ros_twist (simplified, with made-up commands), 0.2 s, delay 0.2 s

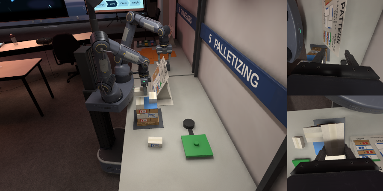R 315 -145 234, 0 0 -100, -20 98 0, 54. L 436 76 362, 0 0 -100, 98 18 0, 66. Base. Camera 530 -1178 919, -18 80 -57, 98 17 -7

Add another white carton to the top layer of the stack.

right_twist: {linear: {x: 0.000, y: 0.004, z: 0.000}, angular: {x: 0.00, y: 0.00, z: 0.00}}
right_gripper: {position: 0.044}
left_twist: {linear: {x: 0.000, y: 0.000, z: 0.000}, angular: {x: 0.00, y: 0.00, z: 0.00}}
left_gripper: {position: 0.066}
cmd_vel: {linear: {x: 0.000, y: 0.000}, angular: {z: 0.00}}
